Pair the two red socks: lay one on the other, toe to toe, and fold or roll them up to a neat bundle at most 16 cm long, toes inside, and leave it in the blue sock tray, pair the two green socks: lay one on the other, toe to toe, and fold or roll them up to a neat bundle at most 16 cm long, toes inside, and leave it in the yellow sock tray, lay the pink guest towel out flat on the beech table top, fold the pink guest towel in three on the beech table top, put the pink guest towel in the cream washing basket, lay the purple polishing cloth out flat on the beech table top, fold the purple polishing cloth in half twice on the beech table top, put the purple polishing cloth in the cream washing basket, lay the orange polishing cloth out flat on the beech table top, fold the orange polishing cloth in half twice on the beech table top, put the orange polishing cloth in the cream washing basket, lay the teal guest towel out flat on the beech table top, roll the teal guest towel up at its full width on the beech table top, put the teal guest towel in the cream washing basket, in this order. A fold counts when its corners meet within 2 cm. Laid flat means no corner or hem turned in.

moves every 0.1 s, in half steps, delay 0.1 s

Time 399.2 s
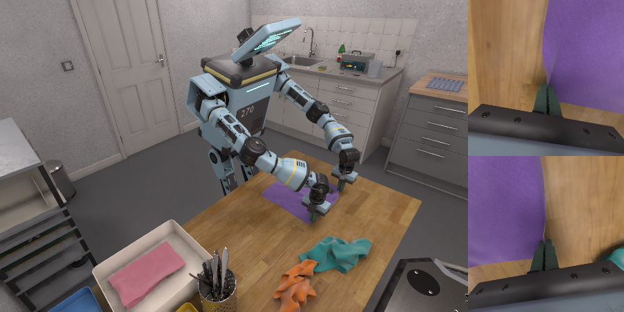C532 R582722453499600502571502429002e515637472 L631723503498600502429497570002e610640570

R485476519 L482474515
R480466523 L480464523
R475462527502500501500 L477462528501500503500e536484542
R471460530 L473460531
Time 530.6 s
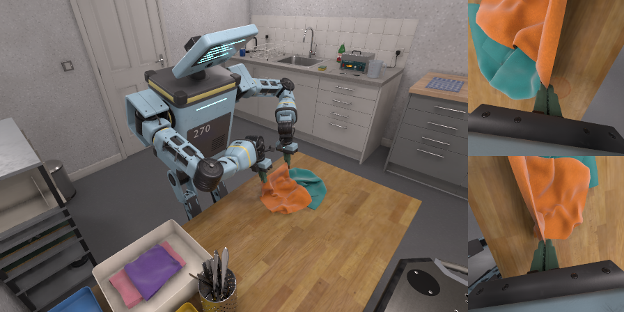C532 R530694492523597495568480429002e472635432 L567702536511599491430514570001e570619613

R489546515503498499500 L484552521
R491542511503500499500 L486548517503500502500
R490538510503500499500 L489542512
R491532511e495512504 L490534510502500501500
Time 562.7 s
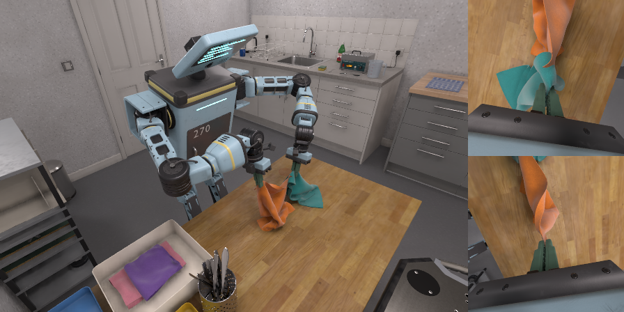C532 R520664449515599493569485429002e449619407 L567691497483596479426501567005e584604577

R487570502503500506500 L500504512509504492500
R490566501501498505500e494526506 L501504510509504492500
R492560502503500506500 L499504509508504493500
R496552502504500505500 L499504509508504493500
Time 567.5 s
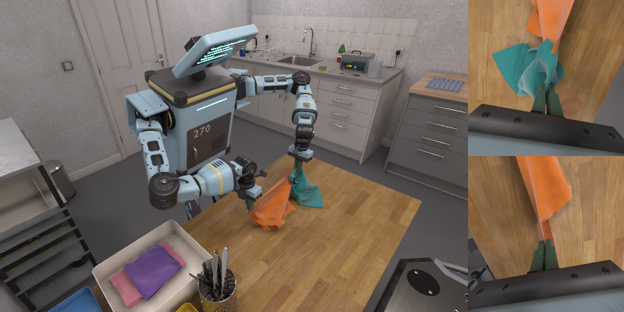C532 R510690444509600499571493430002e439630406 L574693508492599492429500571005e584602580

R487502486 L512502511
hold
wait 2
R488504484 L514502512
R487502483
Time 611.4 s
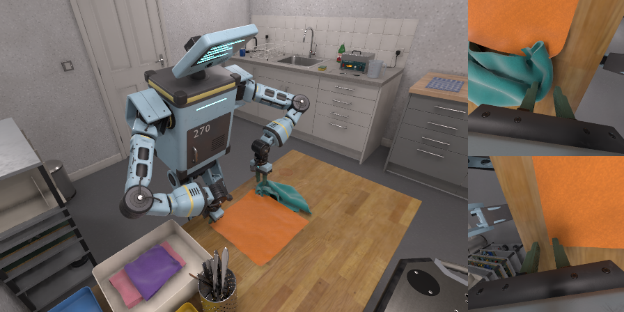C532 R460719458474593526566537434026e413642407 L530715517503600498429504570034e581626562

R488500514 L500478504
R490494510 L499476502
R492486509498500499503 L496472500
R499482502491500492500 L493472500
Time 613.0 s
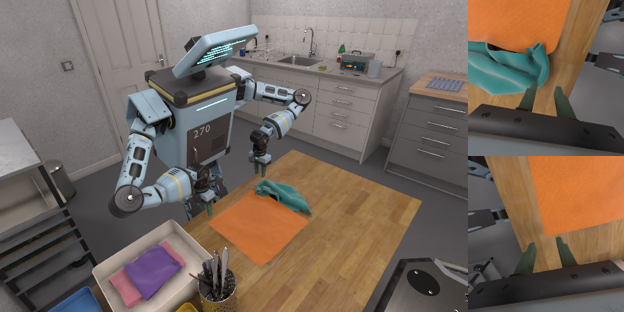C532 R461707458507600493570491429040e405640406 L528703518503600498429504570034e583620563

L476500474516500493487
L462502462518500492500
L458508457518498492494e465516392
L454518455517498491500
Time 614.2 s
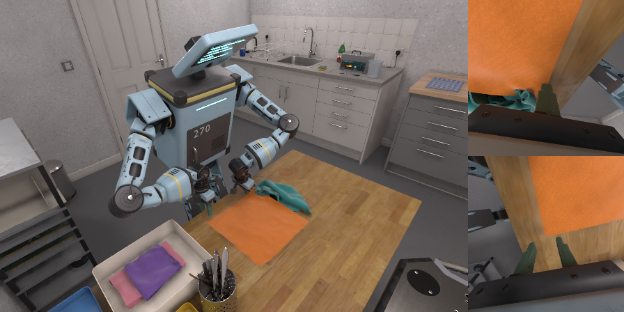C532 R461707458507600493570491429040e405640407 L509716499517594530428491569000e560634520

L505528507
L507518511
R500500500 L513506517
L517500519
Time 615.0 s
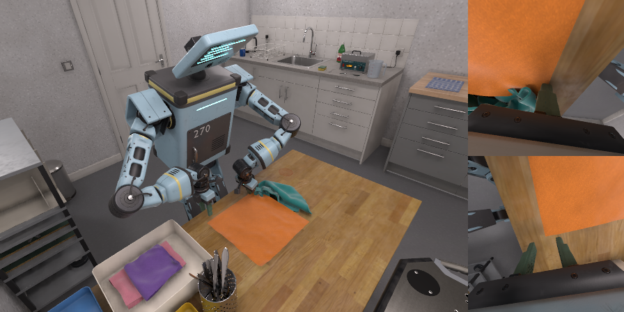C532 R461707458506600494570491429040e405640406 L514721505518594530428491569000e563636524

L508500514
L510500515
L510498515
L507500511
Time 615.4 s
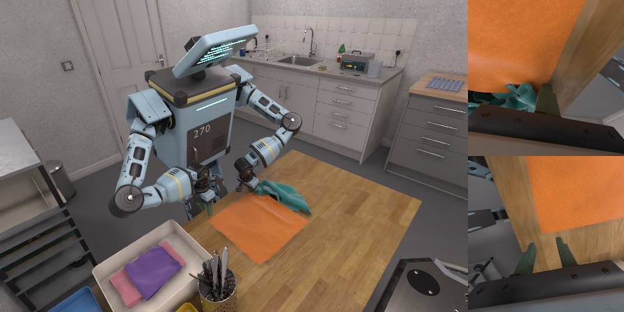C532 R461707458507600493570491429040e405640406 L516721508518594530428491569000e565635527

L506500506
L504500505
L503500506
hold
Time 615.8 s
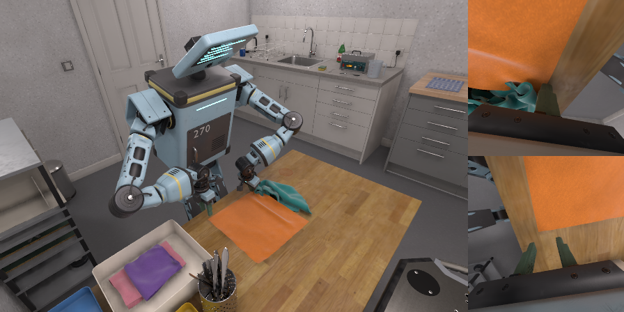C532 R461707458507600493570491429040e405640406 L517721510518594530428491569000e566635528

hold
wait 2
L500500504
L499498509
L498498511
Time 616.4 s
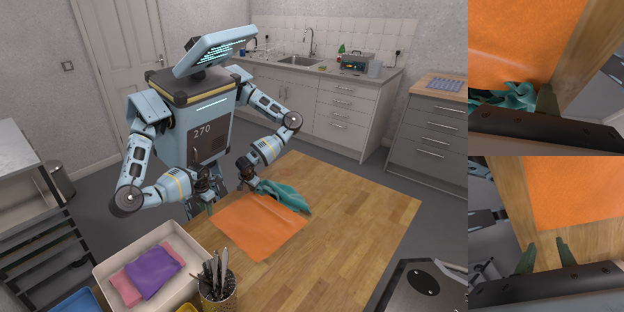C532 R461707458507600493570491429040e405640406 L517721510518594530428491569000e566635529

L498498508
L498494508
L497488510
L497486510
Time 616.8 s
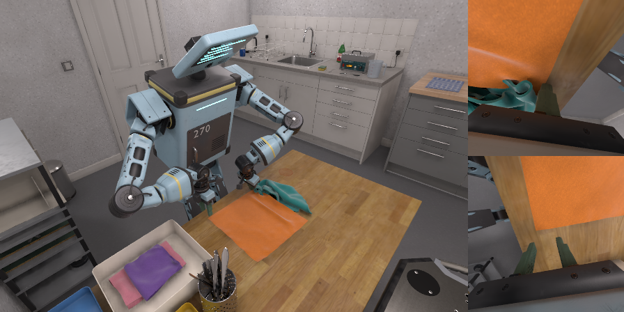C532 R461707458507600493570491429040e405640406 L517720513518594530428491569000e567635530

L499484506499500502514
L504478498494500503510
L510470490489500503513
L515466486488500505500
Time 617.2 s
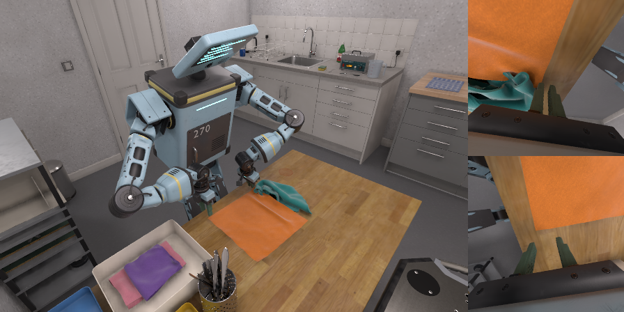C532 R461707458507600493570491429040e405640406 L517717513517595528428492569010e569633531

L516466484487500506507
L513466485485500505500
L513468485486502504507
L514468483488502505500e519468520
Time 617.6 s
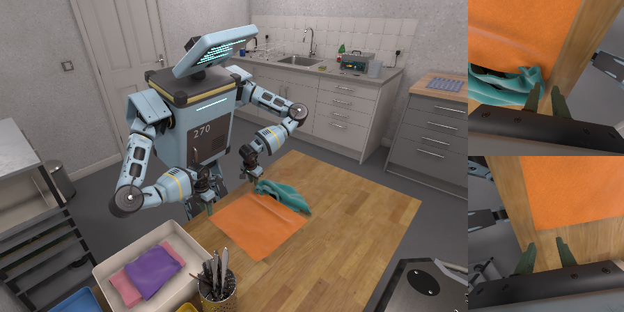C532 R461707458507600493570491429040e405640406 L520710511514597520428496570022e574627536

L514468483488500505500
L509478489492500502500
hold
hold
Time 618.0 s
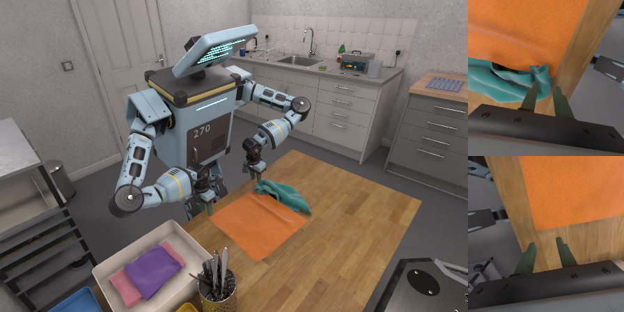C532 R461707458507600493570491429040e405640407 L522703507511599510429500570029e577622540

hold
R515496486 L513498485499500502505
R532494472502502501505e519482490 L526498467498502503504
R546494460502504504500 L537498452498502503500
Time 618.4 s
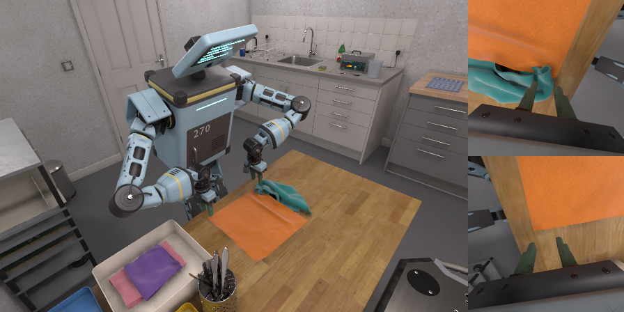C532 R463707456506600494570491429040e405640406 L524703505510599510429500571034e577621541

R550494453502504504500 L541498445498502503500
R558492448502504501497 L548498440498502503500
R563494444502504501500 L552500433495502504504
R567496440 L555504428496502502500e497490485
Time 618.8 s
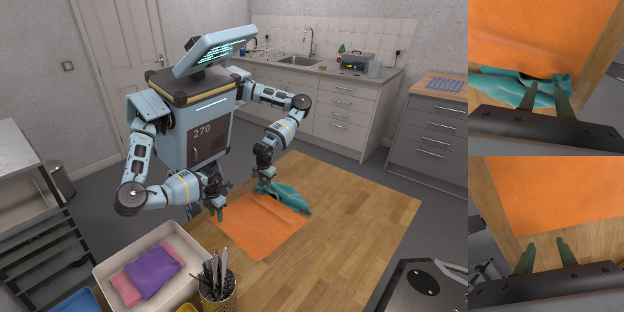C532 R475705446504600495568493427042e410636404 L534703493507599508430499572033e578618540

R570500434502502501500 L557508425496502502500
R574504432503504502500 L558512423496502502500
R577510431 L559516426496502502504
R576512433502504501506e554494506 L558520427498502503500
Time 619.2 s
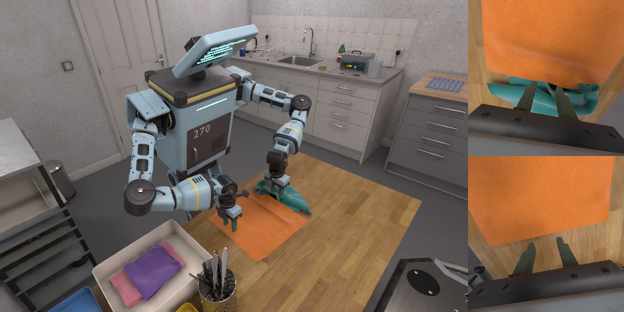C532 R490706431502600497566496425042e419634403 L546705477505600506431499573041e576618536

R575514435502504501503 L557522425496502502500
R571518437502504501500 L553524429496504502500
R564524442 L547528435496504502504e470520460
R555524449502502501500 L542528443496502502500
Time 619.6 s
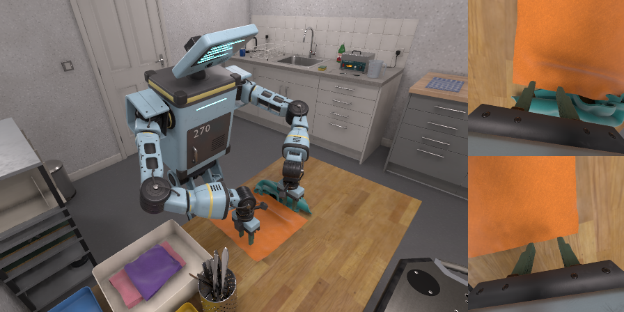C532 R506709418501600499564498424045e431634406 L558710461502600504433498574045e571622529

R552522454502504501500 L536528449496502502500
R543522462501504503505 L530526460496502502500
R534520469 L525522468496502502500
R519512483500502500497 L515514481
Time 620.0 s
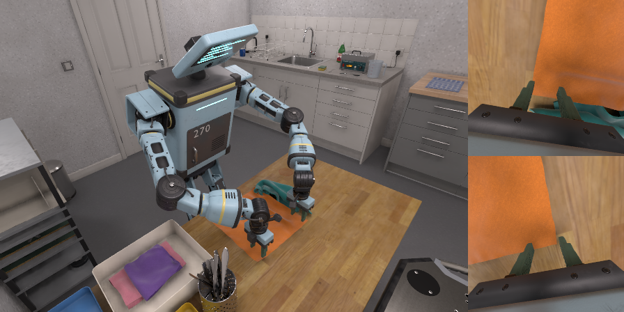C532 R516714408499600500563501422050e442636410 L565715451500600502434499575045e564627521

L504506493498500499504
hold
hold
R500502500 L502500501500500500497
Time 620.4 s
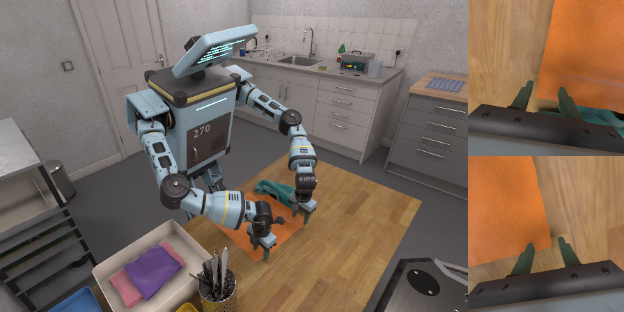C532 R518715407500600500562501422047e445636412 L566716450500600501434499575049e562629519

hold
L500500500
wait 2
R500508500 L501508498
R498516499 L502518497
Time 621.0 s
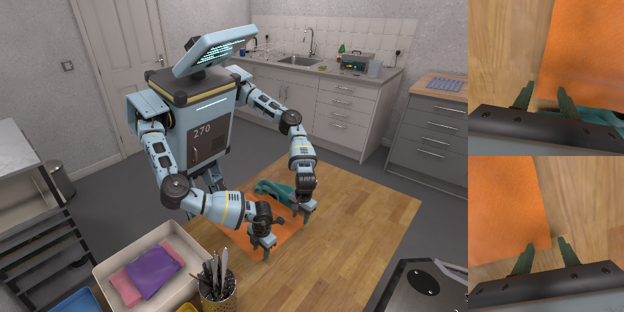C532 R518715407500600500562500422047e445636412 L567717450500600501434499575046e562629519

R498522499 L502524497
R498520499 L502522497
R499520502 L502520497
R499518502 L501518498
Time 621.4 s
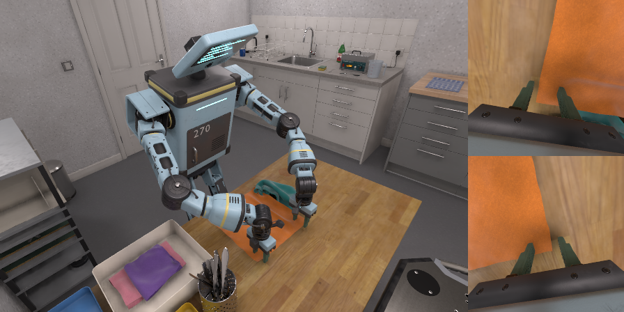C532 R517719407499600500562501422047e446638413 L567721449500600501434499576046e559632517

R499512502 L498512499
R500504500500500500493 L498504499500500500493
R499500502 L498504503
R497500505500500500491 L497504505500500500493
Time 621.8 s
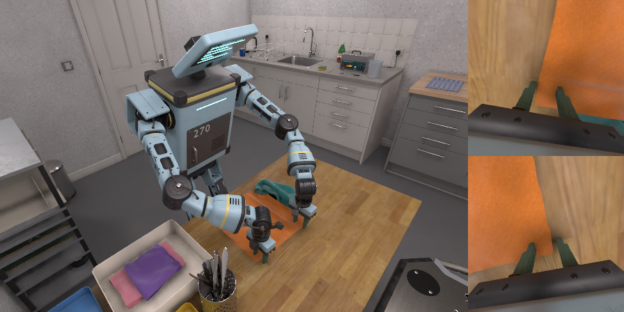C532 R517722407500600500562501422040e446640414 L567723449500600501435499576039e557633516

R494500506 L496504507
R494500506500500500493 L494504506500500500490
R495498504 L493504508500500500490
R497500505500500500490 L496504507500500500493
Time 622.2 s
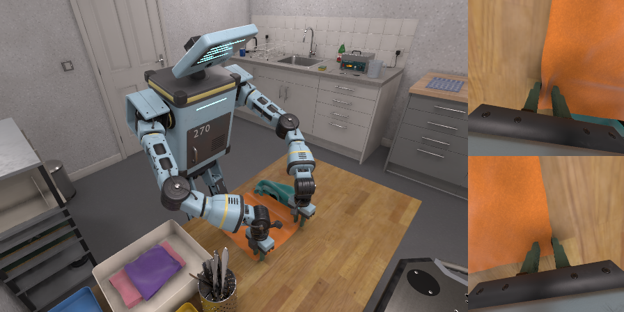C532 R516722408500600500562501422025e445640414 L566723450499600501435499576023e559633518

R496500507500500500490 L495504509
R494500506500500500496 L497504510500500500493
R494500506 L495504509e510492506
R494502506500500500494e497494494 L496504507501500498497
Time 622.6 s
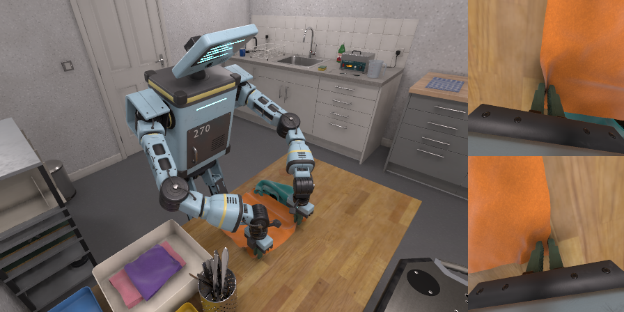C532 R515722410500600500562500422011e444640413 L565723451499600501435499576008e560633519

R494502506500500500494 L493504508
R495502504500500500505 L495504509500500500505
hold
hold
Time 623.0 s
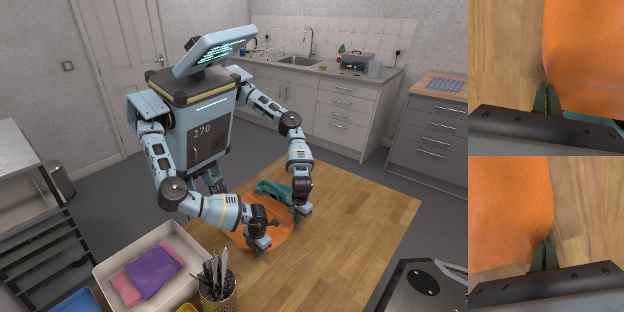C532 R514722411500600500562500422004e443639412 L564723453500600501435499576004e562632520

hold
R500500500500500500495 L499504502500500500495
hold
hold
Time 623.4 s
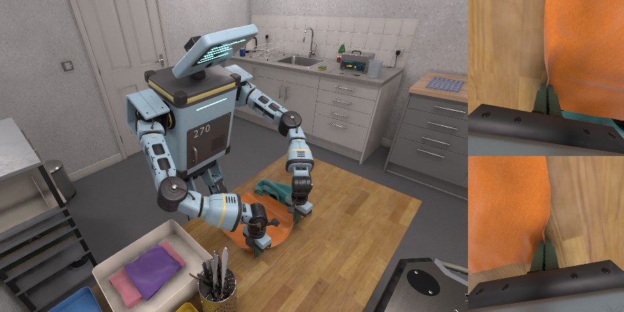C532 R514722411500600500562500422002e443639412 L564723453500600500435500576002e562631520

hold
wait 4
R492484509502498504500 L490488513505500503500
R482468520506496506500 L481474521509500505500
R476460525 L475460523
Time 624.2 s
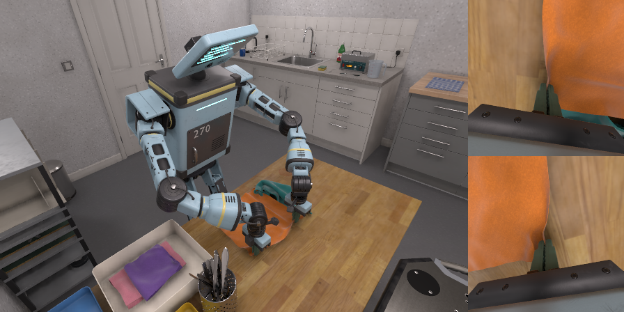C532 R513720413498600501563502422002e442639412 L562721454499600503435497576002e563631521

R474462529503500502500 L472460525
R474460529 L473460526
R474458529 L475460527501500503500
R475458532 L473458531
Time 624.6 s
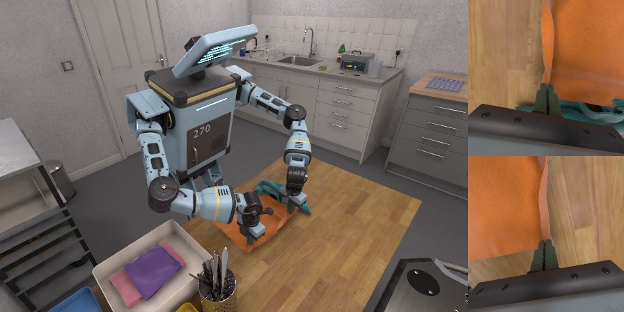C532 R507711418497600503563504423002e436635408 L557713460498600504435496576002e568626526

R474456533 L469458533
R468454535 L469456533e522468522
R468450535 L469454533
R465448537 L467450534
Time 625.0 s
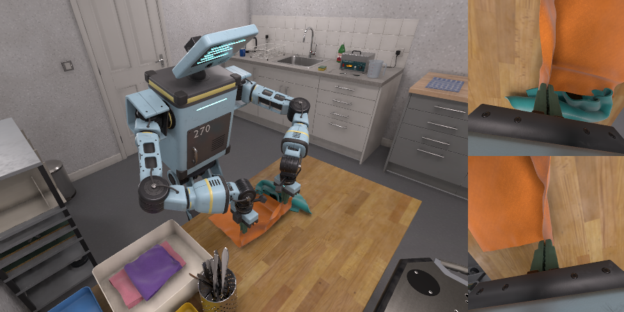C532 R502702425497600503563504423002e430632405 L551704466497600504435495576002e574620531

R463446541e477474487 L464448535
R462444542 L462446538
R463446543 L462448538
R459470548 L458472540
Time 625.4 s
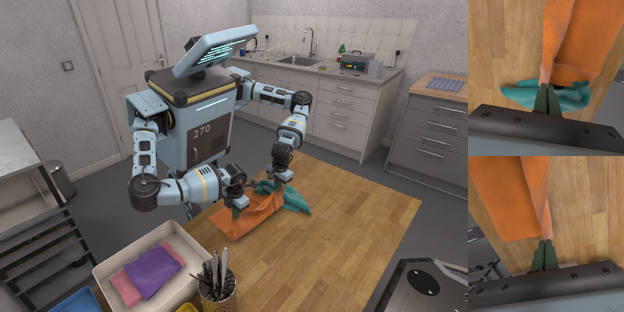C532 R493689434498600503563504423002e425627402 L543692474497600504435495576002e577613536

R459496548 L455498541
R461514544 L460514541e503504506
R465518540 L464518539
R467524537 L468520535
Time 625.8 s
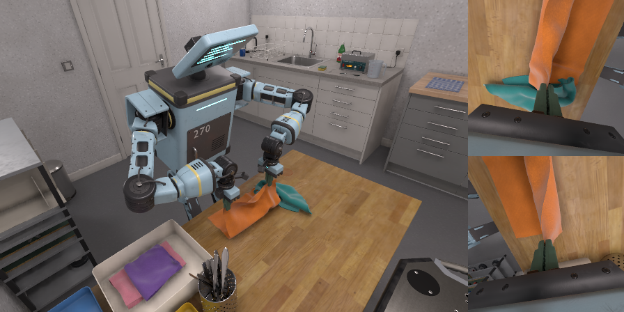C532 R485688444497600503563504423002e421628401 L534691483497600504435495575002e579612539

R470526536 L469522533
R471530534 L471526530
R473532531 L473528526
R475534527 L476530525
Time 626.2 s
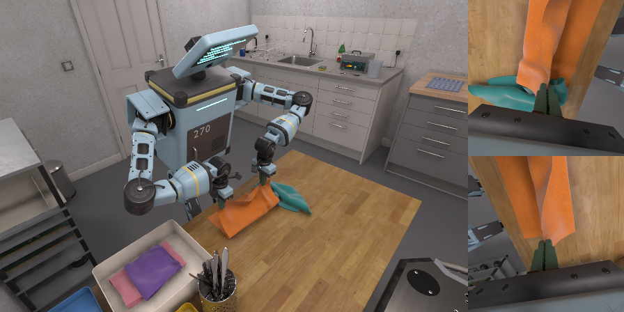C532 R478694451497600503563504423002e419632403 L527696490497600504435495575002e579615540

R477534524 L477532524
R481536521 L479532520
R482536520 L483534518
R484536516e498514508 L485534514
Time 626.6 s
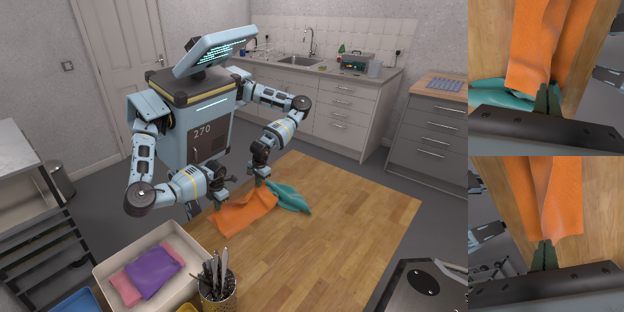C532 R474701456497600503563504423002e417637405 L523702494497600504435495575002e578620541

R488536514 L489532512
R491536511 L490532510
R492536509 L491532508
R493534508 L492532507e491516495
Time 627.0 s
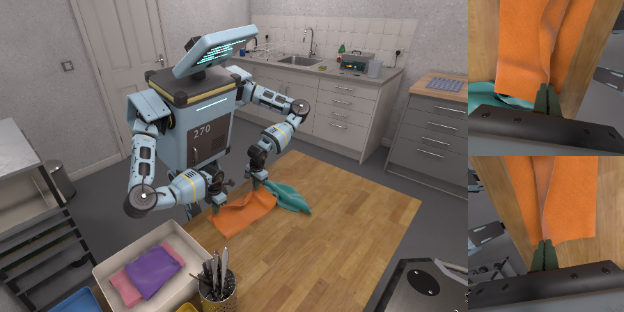C532 R471710459497600503563505423002e417640406 L520710497497600504435495575002e576625541

R494532506 L494530506
R496520502 L498518503
L499506502
hold
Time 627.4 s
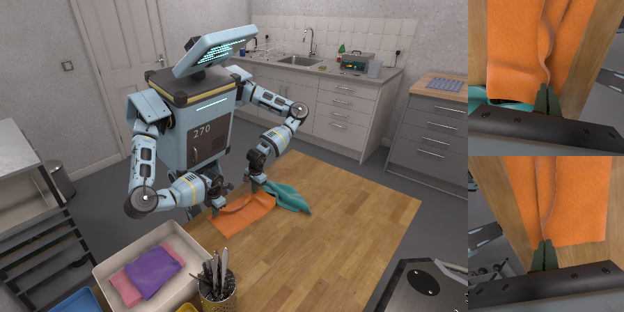C532 R470715460497600503563504423002e416643408 L519715498497600504435495576002e575628540

hold
hold
hold
R500500500491500492500 L499502502492500491500
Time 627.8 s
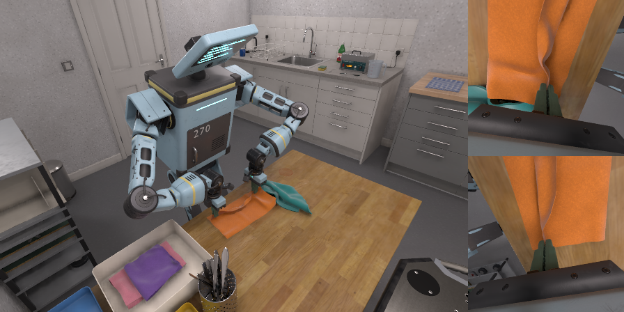C532 R470715460497600503563504423002e416643408 L519715498497600504435495576002e575628540

R499502502479500484500 L501502503480500482500
R495502504475498479500 L499500506475500479500
R495502501475498479500 L499498506475500479500
R496504500475500479500 L500500507475500479500
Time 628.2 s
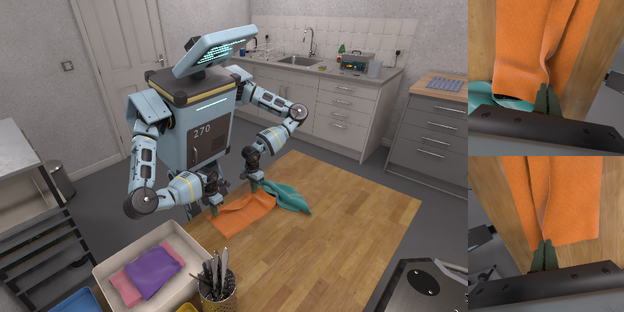C532 R470715461509599490564486424002e415646409 L519715499509599491435513575002e575630541

R495504501475500479500 L501500505475500479500
R494502503475500479500 L500500507475500479500
R495502501475500479500 L500500507475500479500e485526494
R495504501475500479500 L500500507476500477500
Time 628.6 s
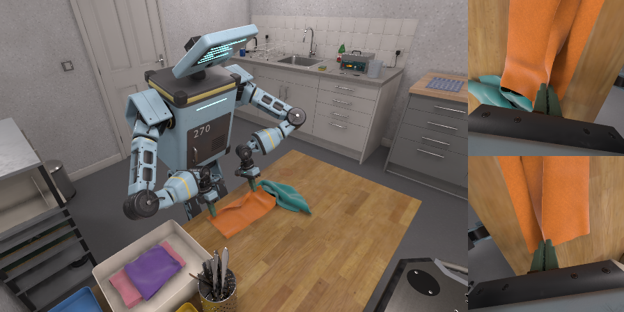C532 R468716461524593472560463428002e413650412 L519715500524593473439536571002e573635542

R495504501475500479500e502524520 L500500504476500477500
R497502501475500479500 L500500504477500480500e480542511
R497500501477498480500 L500500504479500481500e482546524
R497500501485498487500 L500500504486500488500
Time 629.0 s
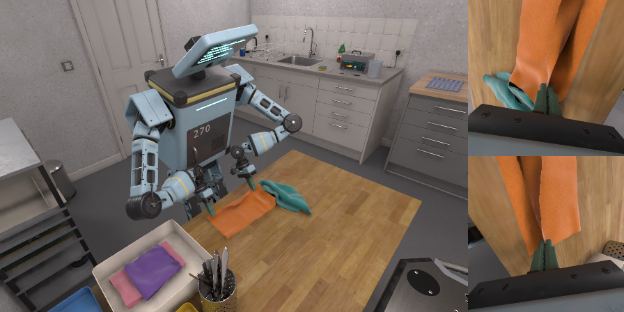C532 R467716461536583458553445436002e413656417 L519715501537584459445555563002e569642542

L499500502494500494500
hold
hold
L502500501
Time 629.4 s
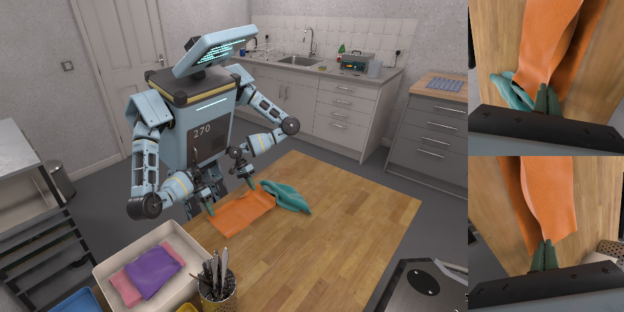C532 R467717461541578453550438440002e413657418 L519715501541579454449562560002e567646544

hold
L500500500
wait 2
R500502500502500501500 L500502500502500501500
R499506502503500502500 L499504502502500504500
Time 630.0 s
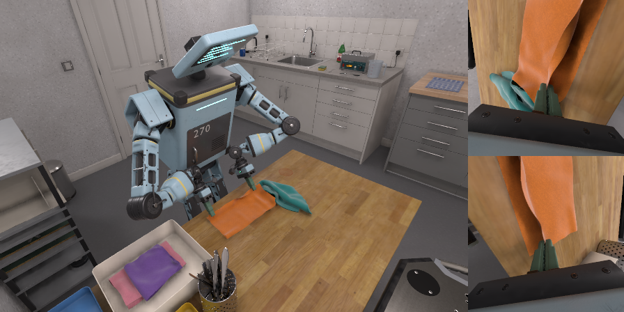C532 R467717461541578453550438440002e413657418 L519715501541579454449561560002e567646544

R498510503504500505500 L499506502504500505500
R500512504504500505500 L497508501504500505500
R501510503504500505500 L497508501505500503500
R499508502505500503514 L499508502505500503514
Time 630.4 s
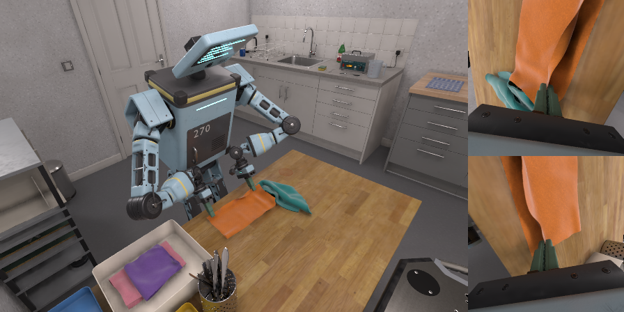C532 R467718462539580455552441439002e413657418 L519716502539581456447559561002e568646544

R499506502510502510511 L496508502510500510511
R497506505520502518508 L496508507518500517507
R493502508524500523500 L494504510524500523500
R488502509527500525506 L494500515527500525507
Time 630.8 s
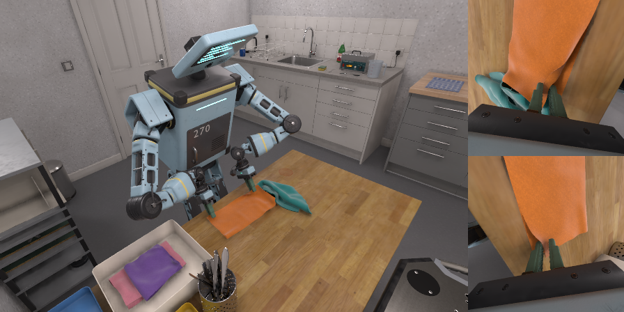C532 R467720462532587462556450433018e413656417 L518718503533587463443549566017e569644545

R484502512530500524500e499474478 L492498518530500524500
R481504512530500524500 L491498523530500524500
R480502514530500524500 L490498525529500526500e518470506
R479502516530500524500 L491498527527500525500
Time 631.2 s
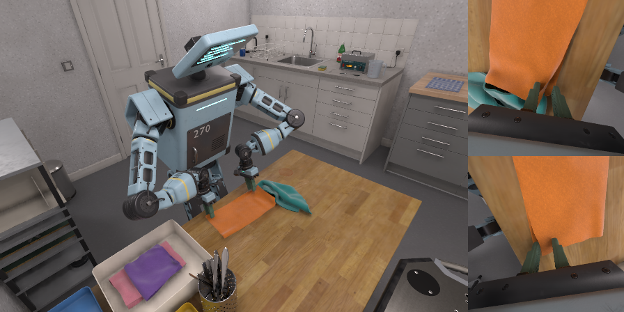C532 R463720465515597481563476426024e412651413 L516718507516597483436523574024e573639547

R479500516528500523500 L491500527528500523500
R480498519525500521505 L487502527526500522505
R482496520521500519500 L486500524521500519500
R484496521517500514500 L484498523517500514497
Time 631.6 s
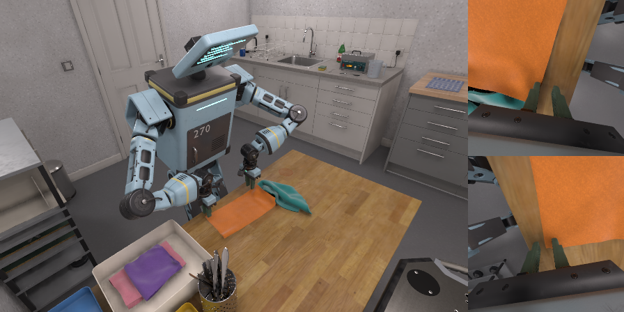C532 R459720468498600502564502424028e411648410 L514718512499600503435497576029e575634548

R488486514509500508497 L487488518509500508500
R493474508 L491474511502500504504
R505448496495500497504 L499452502495500497500
R512428486491500492500 L504434493491500492500e510464494
